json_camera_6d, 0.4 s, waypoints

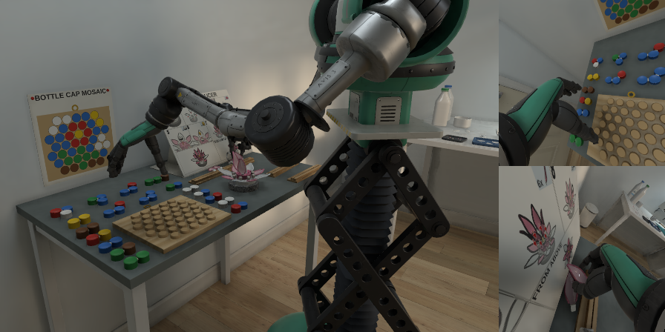R -48 -49 1528, -8 91 41, 68 -26 69, 18, tips 15 24 124, 15 70 126, 7 43 74, -10 40 66, -22 39 59. L -272 11 921, 0 95 32, 100 0 0, 96, tips 15 12 123, 21 -106 124, 4 -106 125, -13 -107 122, -28 -104 102. Base. Camera 476, 1 -95 -32
{"right": {"position": [-0.048, -0.049, 1.528], "rotation": [-0.733, -0.332, 0.594, 0.676, -0.257, 0.691], "gripper": 0.018, "thumb": [0.015, 0.024, 0.124], "index": [0.015, 0.070, 0.126], "middle": [0.007, 0.043, 0.074], "ring": [-0.010, 0.040, 0.066], "little": [-0.022, 0.039, 0.059]}, "left": {"position": [-0.272, 0.011, 0.921], "rotation": [0.000, -0.324, 0.946, 1.000, 0.003, 0.000], "gripper": 0.096, "thumb": [0.015, 0.012, 0.123], "index": [0.021, -0.106, 0.124], "middle": [0.004, -0.106, 0.125], "ring": [-0.013, -0.107, 0.122], "little": [-0.028, -0.104, 0.102]}, "base": [0.000, 0.000, 0.000]}

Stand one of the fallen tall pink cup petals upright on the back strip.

{"right": {"position": [-0.049, -0.048, 1.529], "rotation": [-0.726, -0.334, 0.600, 0.685, -0.275, 0.675], "gripper": 0.018, "thumb": [0.015, 0.024, 0.124], "index": [0.015, 0.070, 0.126], "middle": [0.007, 0.043, 0.074], "ring": [-0.010, 0.040, 0.066], "little": [-0.022, 0.040, 0.059]}, "left": {"position": [-0.272, 0.011, 0.921], "rotation": [-0.001, -0.323, 0.946, 1.000, 0.004, 0.002], "gripper": 0.096, "thumb": [0.015, 0.012, 0.123], "index": [0.021, -0.106, 0.124], "middle": [0.004, -0.106, 0.125], "ring": [-0.013, -0.107, 0.122], "little": [-0.028, -0.104, 0.102]}, "base": [0.000, 0.000, 0.000]}
